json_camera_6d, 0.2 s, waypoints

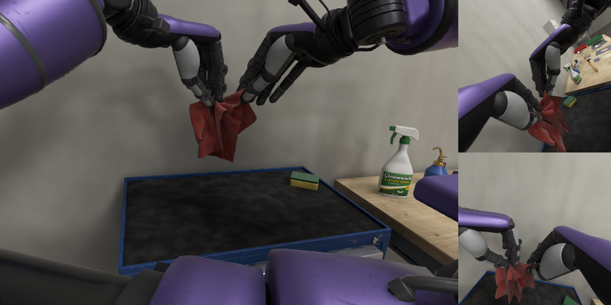R 47 -154 762, -57 64 52, -7 -66 75, 0, tips 26 72 218, 37 94 221, 7 88 220, -22 88 213, -48 91 191. L -45 -140 756, 23 73 64, -57 64 -52, 0, tips 26 -71 217, 37 -95 220, 7 -89 219, -22 -88 212, -49 -92 191. Camera 431, 5 -95 -32
{"right": {"position": [0.047, -0.154, 0.762], "rotation": [-0.820, -0.391, -0.418, -0.067, -0.660, 0.748], "gripper": 0.000, "thumb": [0.026, 0.072, 0.218], "index": [0.037, 0.094, 0.221], "middle": [0.007, 0.088, 0.220], "ring": [-0.022, 0.088, 0.213], "little": [-0.048, 0.091, 0.191]}, "left": {"position": [-0.045, -0.140, 0.756], "rotation": [0.788, 0.247, -0.563, -0.570, 0.638, -0.517], "gripper": 0.000, "thumb": [0.026, -0.071, 0.217], "index": [0.037, -0.095, 0.220], "middle": [0.007, -0.089, 0.219], "ring": [-0.022, -0.088, 0.212], "little": [-0.049, -0.092, 0.191]}}

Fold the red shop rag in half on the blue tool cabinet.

{"right": {"position": [0.047, -0.154, 0.763], "rotation": [-0.816, -0.396, -0.421, -0.064, -0.662, 0.747], "gripper": 0.000, "thumb": [0.029, 0.099, 0.209], "index": [0.035, 0.076, 0.215], "middle": [0.008, 0.081, 0.216], "ring": [-0.022, 0.088, 0.213], "little": [-0.048, 0.092, 0.191]}, "left": {"position": [-0.043, -0.140, 0.757], "rotation": [0.783, 0.241, -0.573, -0.572, 0.639, -0.514], "gripper": 0.000, "thumb": [0.029, -0.095, 0.208], "index": [0.036, -0.081, 0.214], "middle": [0.008, -0.082, 0.216], "ring": [-0.022, -0.089, 0.212], "little": [-0.049, -0.092, 0.191]}}
